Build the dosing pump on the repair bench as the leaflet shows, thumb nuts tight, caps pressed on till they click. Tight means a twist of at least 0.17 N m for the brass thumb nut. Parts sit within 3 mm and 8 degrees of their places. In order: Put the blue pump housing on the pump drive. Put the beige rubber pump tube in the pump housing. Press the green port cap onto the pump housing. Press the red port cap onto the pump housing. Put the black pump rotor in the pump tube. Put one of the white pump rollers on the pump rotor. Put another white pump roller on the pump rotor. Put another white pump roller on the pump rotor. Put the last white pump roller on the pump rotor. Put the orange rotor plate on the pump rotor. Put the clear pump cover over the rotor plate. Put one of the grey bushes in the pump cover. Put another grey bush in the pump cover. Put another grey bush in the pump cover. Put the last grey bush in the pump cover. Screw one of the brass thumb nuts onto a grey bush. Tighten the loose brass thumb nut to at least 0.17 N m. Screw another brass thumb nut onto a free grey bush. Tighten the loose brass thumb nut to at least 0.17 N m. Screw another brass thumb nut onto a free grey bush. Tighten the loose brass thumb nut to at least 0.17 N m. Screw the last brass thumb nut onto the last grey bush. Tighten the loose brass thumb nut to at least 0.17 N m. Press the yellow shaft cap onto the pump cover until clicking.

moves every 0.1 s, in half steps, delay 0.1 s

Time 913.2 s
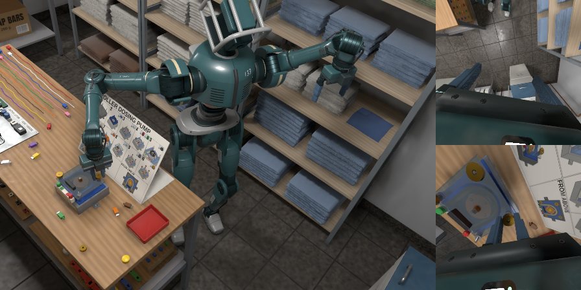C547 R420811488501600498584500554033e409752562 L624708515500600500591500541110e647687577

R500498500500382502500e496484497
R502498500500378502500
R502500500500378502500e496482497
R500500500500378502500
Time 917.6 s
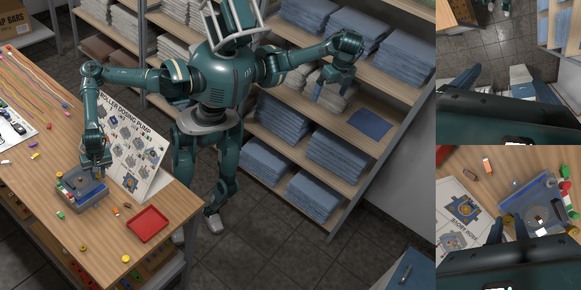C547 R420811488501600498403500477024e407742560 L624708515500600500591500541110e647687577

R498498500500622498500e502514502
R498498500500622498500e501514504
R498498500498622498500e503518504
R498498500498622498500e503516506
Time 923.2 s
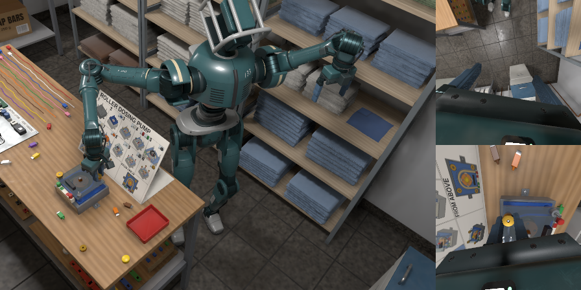C547 R420811488500600498437499422022e406739560 L624708515500600500591500541110e647687577

R500498500500622498500
R500498500500622498500e501512504
R498498500498622498500e503520504
R498498500498622498500
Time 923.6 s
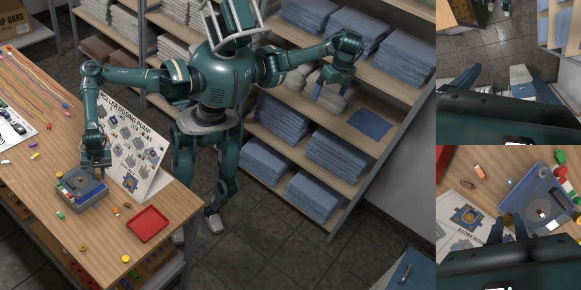C547 R420811488500600499400500498022e407743560 L624708515500600500591500541110e647687577

R498498500498624498500e503516504
R498498500500624498500
R498498500500622498500e503520506
R496498499498622498500
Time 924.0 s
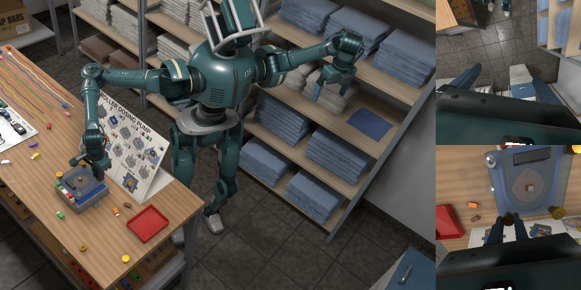C547 R420811488500600499435501576022e407745561 L624708515500600500591500541110e647687577

R496498499498622498500e503518504
R496498499498622498500
R496498499500622500500e503518504
R496498501500622500500e505522505
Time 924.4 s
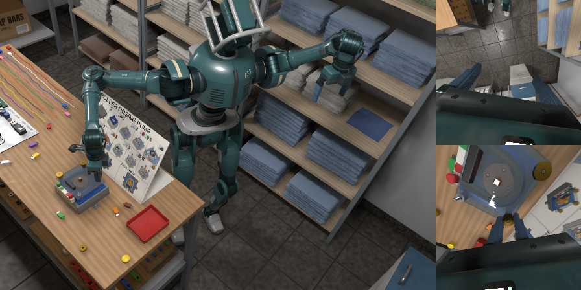C547 R420811487501600499517501599022e408749561 L624708515500600501591500541110e647687577

R496498501500624498500
R496498501500616498500e505520505
R496498501500574500500
R496498501500520500514
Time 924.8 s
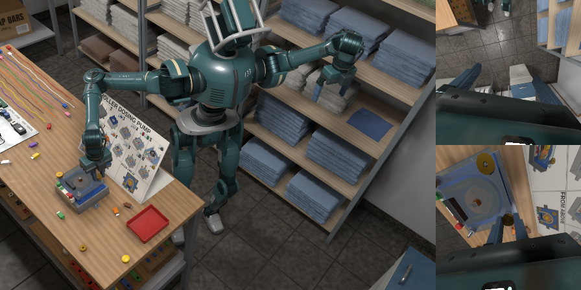C547 R420811487501600498584500554022e409753562 L624708515500600501591500541110e647687577

R496498501500456502510e498492502
R500498502500408502500
R502500500500384502500e496484497
R502500498502378502500
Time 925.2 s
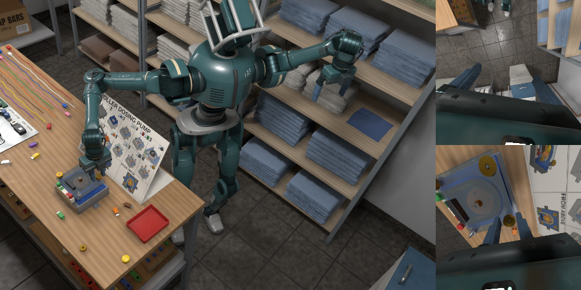C547 R419811488500600498558501582032e408750562 L624708515500600501591500541110e647687577

R500500500502378502500e496484497
R500500500500378502500
R500500500500378500500e496482499
R500500500500378502500e497484496
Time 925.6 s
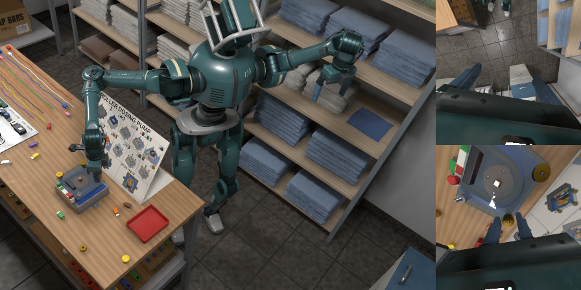C547 R420811488500600498474502596032e407746561 L624708515500600500591500541110e647687577

R500500500500380502500e498488498
R500500500500380502500e498486498
R500502500500378502500e498486498
R500502500500378502500
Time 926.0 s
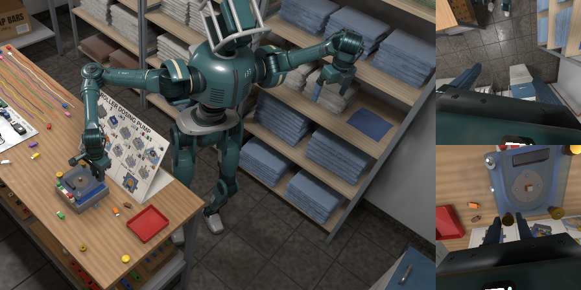C547 R420811488500600498409501542032e407743561 L624708515500600500591500541110e647687577

R500500500500378502500e499486496
R500500500502378502500e498492498
R500500500500380502500
R500500500500380500500e499486496
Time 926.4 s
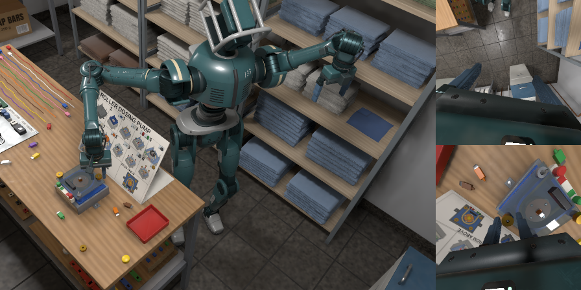C547 R420811488500600498410499457032e406740560 L624708515500600500591500541110e647687577

R502500500500378502500e499488496
R500500500500378502500e501494496
R500500500502378502500
R500500500500380502500e499486494
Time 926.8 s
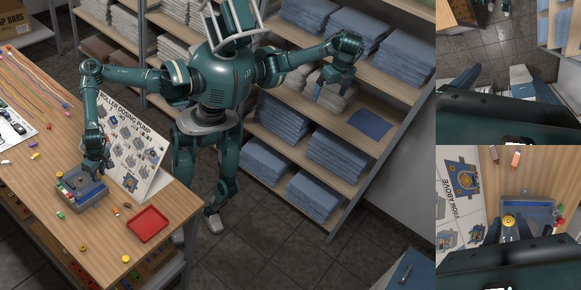C547 R420811488501600498475498403032e406737559 L624707515500600500591500541110e648686577

R502502500500378502500e499492496
R500498500500378500500e500496500
R500498500500378502500
R500502502500380502500e501492496
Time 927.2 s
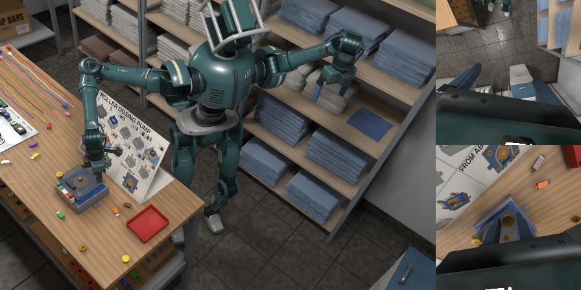C547 R420811487501600498558498419032e406735559 L624708515500600500591500541110e647687577

R500502500502380502500
R500500500500386502481e500496498
R500500500500424502500
R500498500500466500500
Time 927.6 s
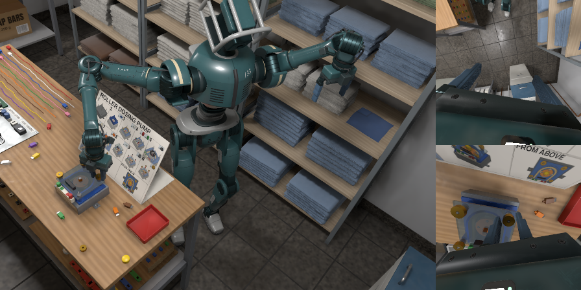C547 R420811488500600498599499487024e406734559 L624708515500600501591500541110e647687577

R500498500500490500500
hold
hold
R500498500500550500500e498504500
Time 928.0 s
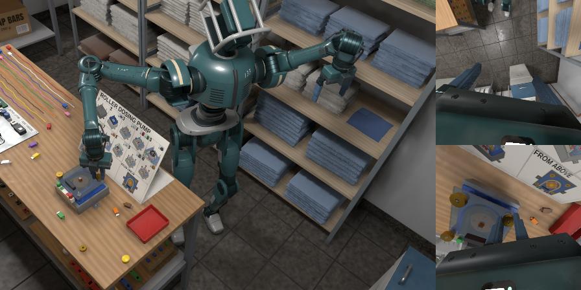C547 R420811488500600498600499495022e406734558 L624708515500600500591500541110e647687577

R500498500500598498500e502512502
R498498500500620498500
R498498500500622498500e500506500
R498498500500622498500e501512506
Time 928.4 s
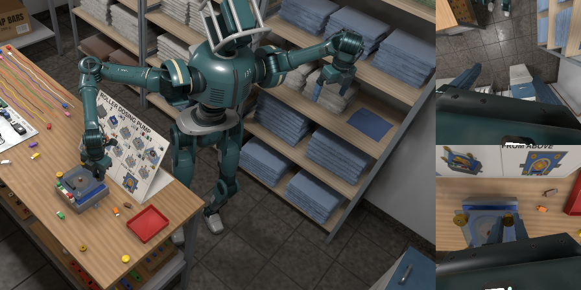C547 R420811488500600499576499435022e406735558 L624708515500600500591500541110e647687577

R498498500498622498500
R498498500498622498500e501510504
R498498500498622498500
R498498500498622498500e501510504
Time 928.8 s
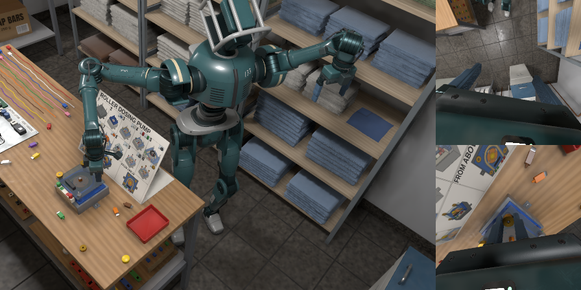C547 R420811488500600499499499400022e406738559 L624708515500600501591500541110e647687577

R498498502498622498500e503514506
R498498502500624498500
R498498502500624498500e501512506
R498498502500622498500
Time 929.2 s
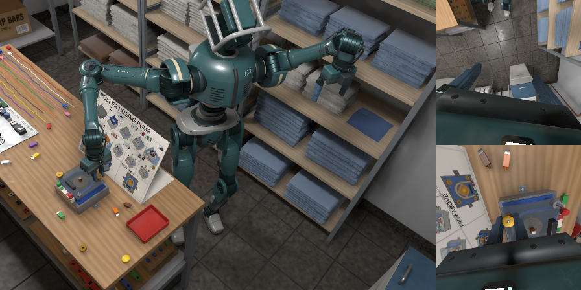C547 R420811487501600498422500438022e406740560 L624708515500600500591500541110e647687577

R498498502500622498500e501514504
R498498502500622498500e501514504
R498498502500622498500e503520506
R498498502500622498500
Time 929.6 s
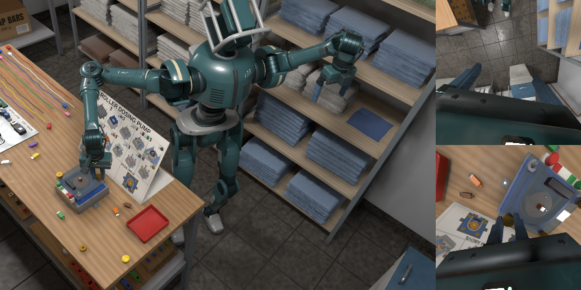C547 R420811487500600498402501520022e407743560 L624708515500600501591500541110e647687577

R498498502500622498500e503516506
R498498502500622498500
R498498502498624498500e503516504
R498498502498624498500e503516504
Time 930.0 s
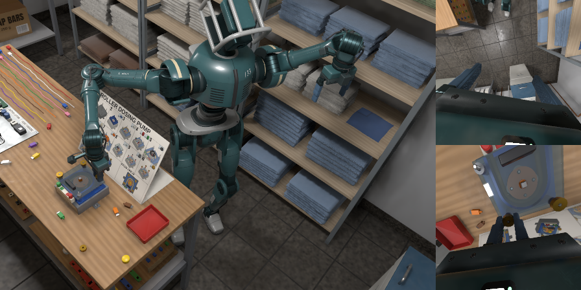C547 R420811487500600499453501588022e407746561 L624708515500600501591500541110e647687577

R498498502498622498500e505522507
R498498500498622498500
R498496500498622498500e505522505
R498496500498622498500
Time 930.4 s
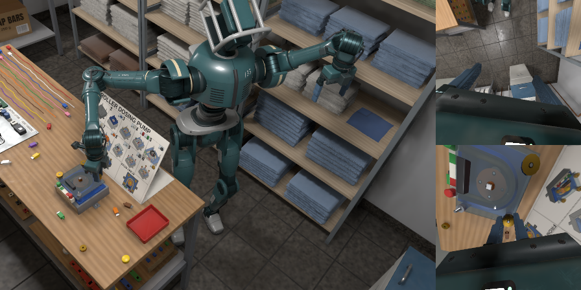C547 R420811488500600499538501593022e408750562 L624708515500600500591500541110e647687577

R498496500498614498500e505522505
R498496500500574500500
R498496500500522500514
R498496500500456500510e498492500
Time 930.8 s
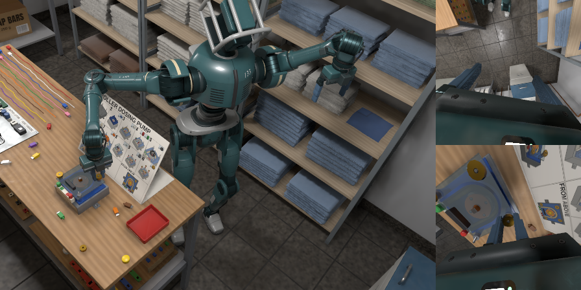C547 R420811488500600499586500551022e409752562 L624708515500600501591500541110e647687577

R498498500500406500500
R500502500500382502500e496482497
R502500500500378502500
R502500500500378502500e497482496
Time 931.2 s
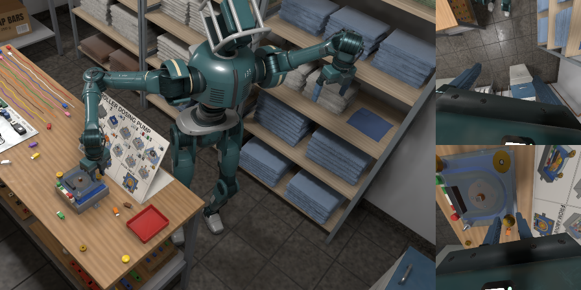C547 R419811488500600498538501593032e408749562 L624708515500600500591500541110e647687577

R500500500500380502500e496482497
R500500500500380502500e498488500
R500500500500378502500
R502500500500378502500e497482494
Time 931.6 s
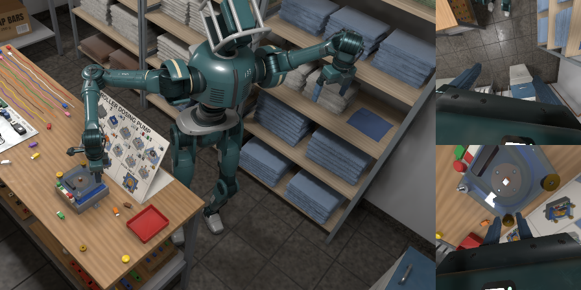C547 R420811488501600498453502588032e407745561 L624708515500600500591500541110e647687577

R500500500500378502500e499490496
R500500500500378502500
R500500500500380502500e499486496
R500500500500380502500
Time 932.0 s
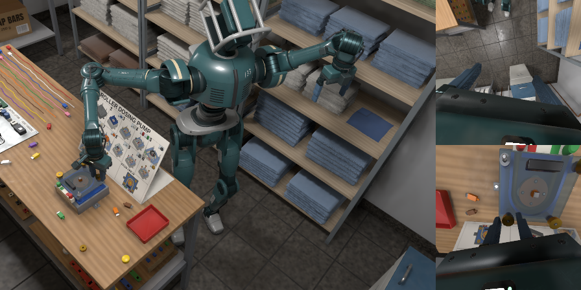C547 R420811488501600498402501521032e407742560 L624708515500600500591500541110e647687577

R500500500500378502500e498488498
R500502500500378502500e498490498
R500500500500378502500e498490498
R500500500502380502500e499490496
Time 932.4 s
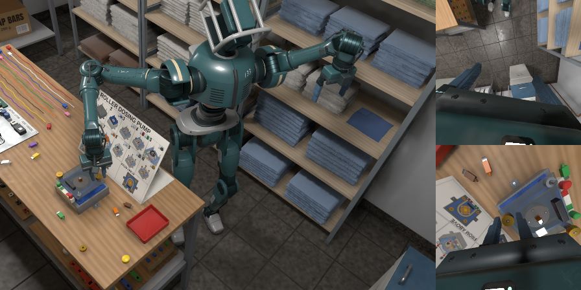C547 R420811487501600498421499438032e406739560 L624708515500600501591500541110e647687577

R502500500502380502500
R500500500500378502500e500490498
R500502502500378502500
R500500500500378500500e498490498
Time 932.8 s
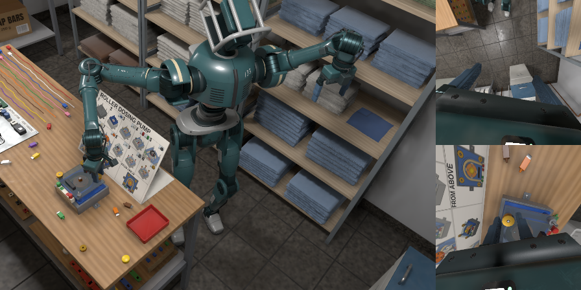C547 R420811488500600498497498400032e406737559 L624708515500600500591500541110e648686577

R500500500502378502500e499492494
R500498500500380502500
R500498500500380502500e501490496
R500502502500378502500
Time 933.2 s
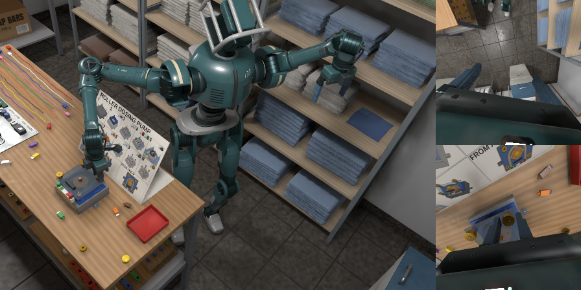C547 R420811488500600498574499433032e406735559 L624708515500600500591500541110e647687577

R500500500500386502481e498496498
R500500500500424500500
R500500500500466500500
R500500500500490500500
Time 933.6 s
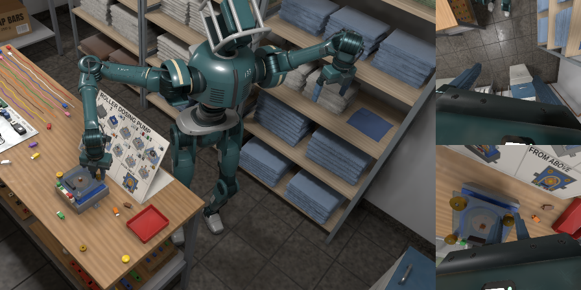C547 R420811488501600498600499493023e406734558 L624708515500600500591500541110e647687577

hold
hold
hold
hold
R500500500500542500500e498504500
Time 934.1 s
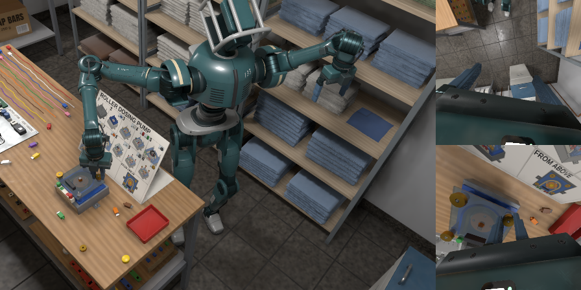C547 R420811488501600498600499496022e406734558 L624708515500600500591500541110e647687577

R500500500500582498500
R498500500500602498500e502510500
R498500500500602498500
R498500500500602498500e502514502
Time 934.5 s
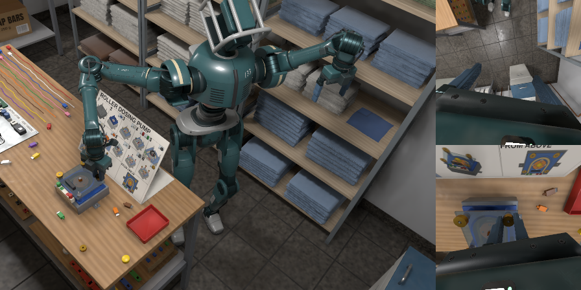C547 R420811488500600498577499436022e406735559 L624708515500600500591500541110e647687577

R498500500500602498500
R498500500498602498500
R498500500498602498500e501512506
R498500500498604498500
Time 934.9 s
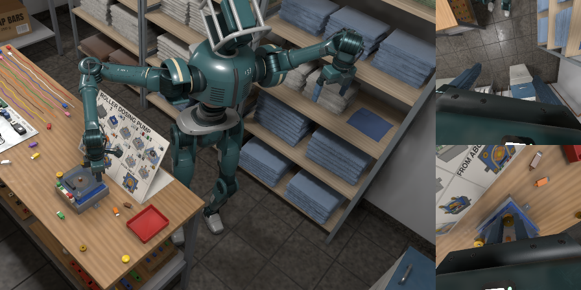C547 R420811488500600499514499401022e406737559 L624708515500600501591500541110e647687577

R498500500498604498500e501512506
R498500500498602498500
R498500502498602498500e501508504
R498500502500602498500e501510506
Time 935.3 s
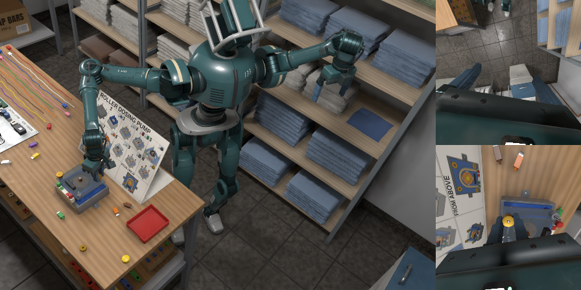C547 R420811487500600498444499417022e406738559 L624708515500600500591500541110e647687577

R498500502500602498500
R498500502500596498500e501510504
R498500502500588500500
R498500502500584500500e501512504
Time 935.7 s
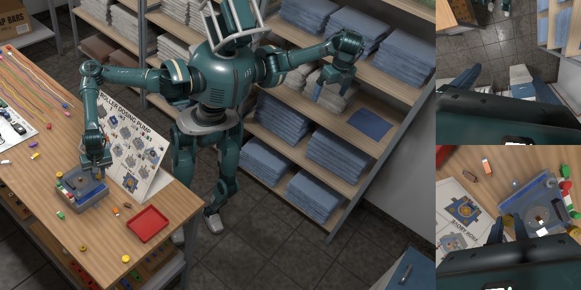C547 R420811487500600498404500472022e406741560 L624708515500600501591500541110e647687577

R498500502500584498500
R498500502500584498500e501510504
R498500502500584498500
R498500502500584498500e502510502
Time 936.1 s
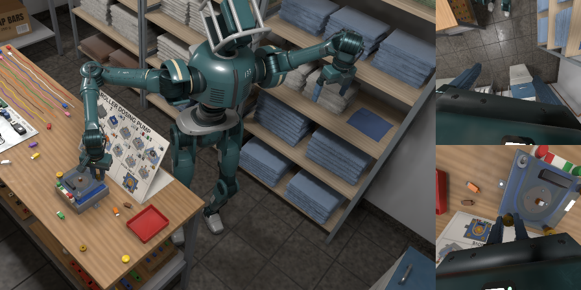C547 R420811487500600498405501530022e407742560 L624708515500600500591500541110e647687577

R498500502500582498500
R500500500500496500500e500500500
hold
hold
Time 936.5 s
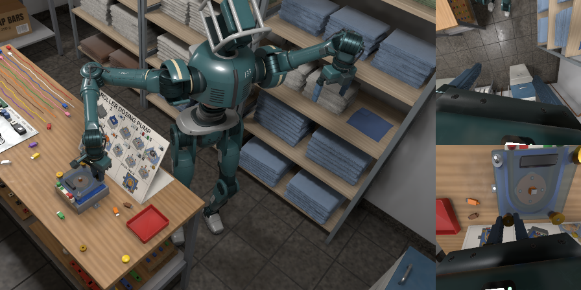C547 R420811487500600498410501544022e407743560 L624708515500600500591500541110e647687577

hold
hold
R500500500500526500500
R500500500500550500500
R500500500500542500500
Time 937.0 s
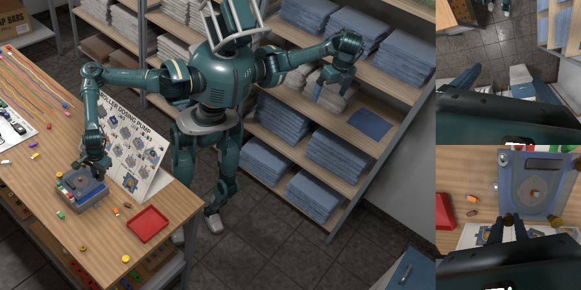C547 R420811487500600498415501553022e407743560 L624708515500600500591500541110e647687577

hold
hold
hold
R500500500500504500515
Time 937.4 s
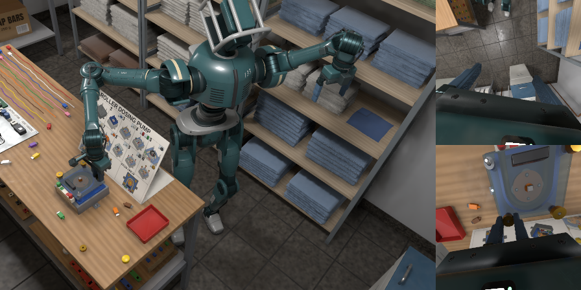C547 R420811487500600498422501563022e407743560 L624708515500600500591500541110e647687577

R500500500500504500510
hold
hold
R499482496500500498509e500504500
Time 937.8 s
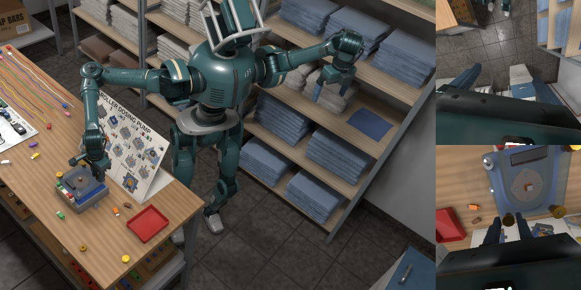C547 R420811487500600498423501564032e407743560 L624708515500600500591500541110e647687577

R498448486e499500496
R491430461500500500500e496500469
R484436425
R482464409
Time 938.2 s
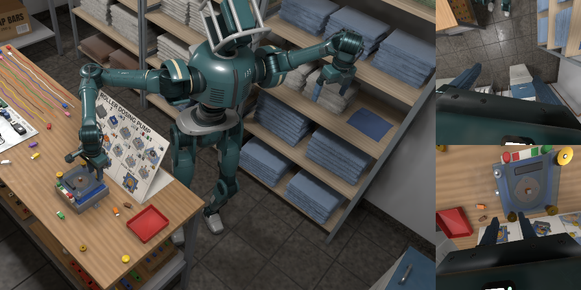C547 R418799479500600498423501564041e406742554 L624708515500600500591500541110e647687577

R484498421
R488516450
R495512479
hold
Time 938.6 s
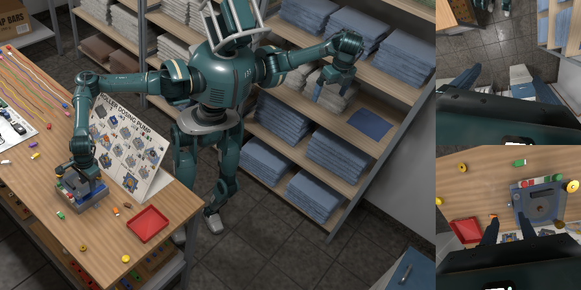C547 R415800468500600499423501564041e406740542 L624708515500600500591500541110e647687577

hold
hold
B504502500
B514507499
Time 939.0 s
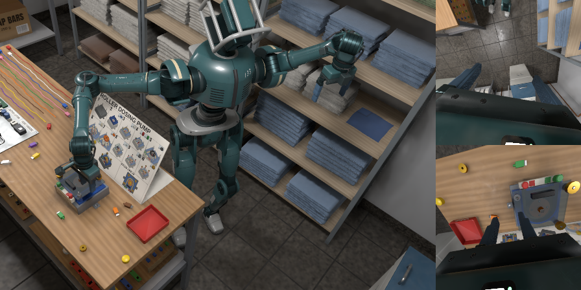C547 R415800468500600498423501564041e406740542 L624708515500600500591500541110e648687577

B526512498
B531514498
B525511499
hold
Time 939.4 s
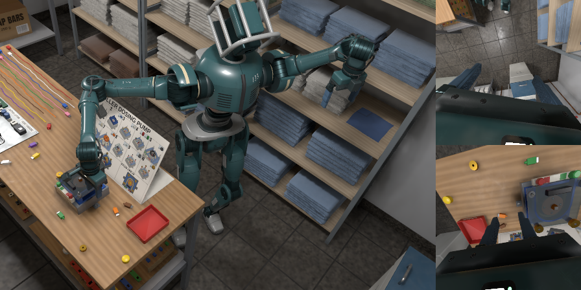C547 R425800459500600499423501564041e415740534 L634708505499600501591500540110e656687568

hold
hold
hold
hold
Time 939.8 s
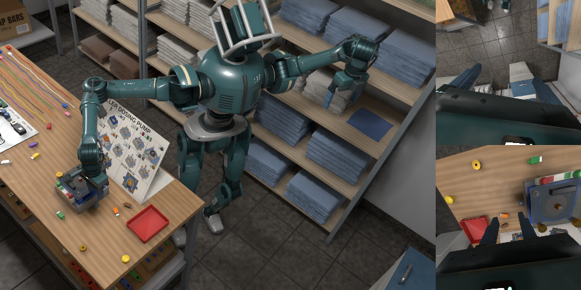C547 R424800460500600498423501564041e415740534 L633708506500600500592500540110e656687568

hold
hold
hold
hold
